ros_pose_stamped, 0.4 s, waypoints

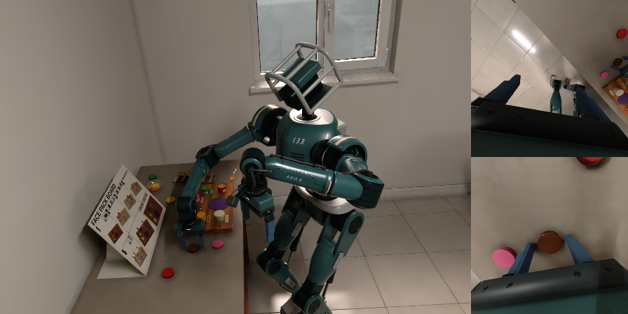R 537 -103 17, 0 0 -100, 86 -51 0, 64. L 470 299 351, 0 0 -100, 0 -100 0, 110. Base. Camera 892 992 1017, -42 -77 -47, -85 51 -9
right_pose: {position: {x: 0.5366, y: -0.1030, z: 0.0166}, orientation: {x: -0.870, y: -0.493, z: 0.001, w: 0.001}}
right_gripper: {position: 0.0643}
left_pose: {position: {x: 0.4695, y: 0.2992, z: 0.3508}, orientation: {x: -1.000, y: 0.000, z: 0.000, w: 0.000}}
left_gripper: {position: 0.1100}
base: {forward: 0.0000, left: 0.0000, turn_left: 0.000}

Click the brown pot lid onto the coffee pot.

right_pose: {position: {x: 0.5365, y: -0.1030, z: 0.0132}, orientation: {x: -0.870, y: -0.494, z: 0.000, w: 0.000}}
right_gripper: {position: 0.0353}
left_pose: {position: {x: 0.4695, y: 0.2992, z: 0.3509}, orientation: {x: -1.000, y: 0.000, z: 0.000, w: 0.000}}
